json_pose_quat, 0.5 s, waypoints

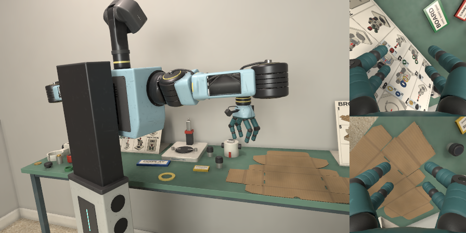R 376 -316 961, 0 0 -100, 34 94 0, 50, tips 19 -33 131, 19 33 131, -19 33 131, -19 -32 131. L 316 407 962, 0 -2 -100, -93 38 -1, 60, tips 19 38 131, 19 -38 131, -19 -38 131, -19 38 131. Base. Camera -527 -737 1262, 74 64 -20, 64 -76 -7
{"right": {"position": [0.376, -0.316, 0.961], "rotation": [0.002, 0.171, 0.985, 0.001], "gripper": 0.050, "thumb": [0.019, -0.033, 0.131], "index": [0.019, 0.033, 0.131], "middle": [-0.019, 0.033, 0.131], "ring": [-0.019, -0.032, 0.131]}, "left": {"position": [0.316, 0.407, 0.962], "rotation": [0.005, 0.558, -0.830, 0.007], "gripper": 0.060, "thumb": [0.019, 0.038, 0.131], "index": [0.019, -0.038, 0.131], "middle": [-0.019, -0.038, 0.131], "ring": [-0.019, 0.038, 0.131]}, "base": [0.000, 0.000, 0.000]}

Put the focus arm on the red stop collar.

{"right": {"ring": [-0.019, -0.033, 0.131]}, "left": {"position": [0.221, 0.596, 0.952], "rotation": [0.003, 0.704, -0.710, -0.001], "gripper": 0.061, "thumb": [0.019, 0.039, 0.131], "index": [0.019, -0.039, 0.131], "middle": [-0.019, -0.039, 0.131], "ring": [-0.019, 0.039, 0.131]}}
